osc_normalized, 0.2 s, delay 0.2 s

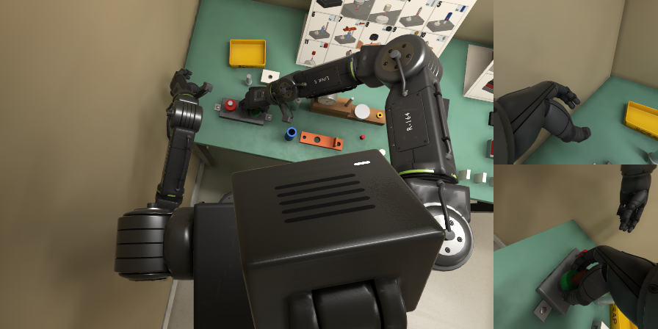R 433 29 54, 0 0 -100, 9 100 0, 39, tips 12 14 105, 20 65 106, 6 65 106, -9 35 49, -19 34 45. L 493 201 145, 44 -38 -82, -66 -75 0, 44, tips 13 -11 104, 20 -68 105, 5 -67 105, -8 -34 55, -18 -33 51. Base. Camera 119 62 1004, 15 0 -99, -2 -100 0

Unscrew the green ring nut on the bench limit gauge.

[0.006, 0.002, -0.001, -0.001, 0.004, -0.571, 0.05, -0.001, 0.008, 0.000, 0.000, 0.000, 0.000, 0.000, 0.000, 0.000, 0.000, 0.000, 0.000, 0.000, -0.006, 0.003, 0.000, 0.000, 0.000, 0.000, 0.000, 0.000, -0.09, 0.000, 0.000, 0.000, 0.000, 0.000, 0.000, 0.000, 0.000, 0.000, 0.000, 0.000, 0.000, 0.000, 0.000, 0.000, 0.000, 0.000, 0.000]
